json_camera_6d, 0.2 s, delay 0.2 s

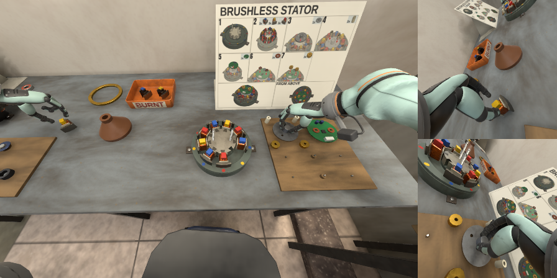R 248 -35 439, 1 54 84, -72 -58 38, 12, tips 14 27 104, 20 51 105, 5 52 105. L -488 -71 452, 1 55 84, -77 54 -34, 16, tips 13 -19 105, 13 -59 106, 5 -36 62. Base. Head 3 41. Camera 1230, -2 -54 -84
{"right": {"position": [0.248, -0.035, 0.439], "rotation": [-0.696, 0.610, -0.380, -0.718, -0.580, 0.385], "gripper": 0.012, "thumb": [0.014, 0.027, 0.104], "index": [0.020, 0.051, 0.105], "middle": [0.005, 0.052, 0.105]}, "left": {"position": [-0.488, -0.071, 0.452], "rotation": [0.637, 0.642, -0.427, -0.771, 0.539, -0.341], "gripper": 0.016, "thumb": [0.013, -0.019, 0.105], "index": [0.013, -0.059, 0.106], "middle": [0.005, -0.036, 0.062]}, "base": [0.000, 0.000, 0.000], "head": [0.059, 0.721]}

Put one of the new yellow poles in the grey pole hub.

{"right": {"position": [0.247, -0.035, 0.439], "rotation": [-0.695, 0.609, -0.381, -0.718, -0.580, 0.384], "gripper": 0.000, "thumb": [0.013, 0.042, 0.099], "index": [0.018, 0.044, 0.102], "middle": [0.005, 0.046, 0.103]}, "left": {"position": [-0.489, -0.063, 0.463], "rotation": [0.663, 0.619, -0.421, -0.748, 0.564, -0.350], "gripper": 0.016, "thumb": [0.013, -0.019, 0.105], "index": [0.012, -0.059, 0.106], "middle": [0.005, -0.037, 0.062]}, "base": [0.000, 0.000, 0.000], "head": [0.059, 0.722]}
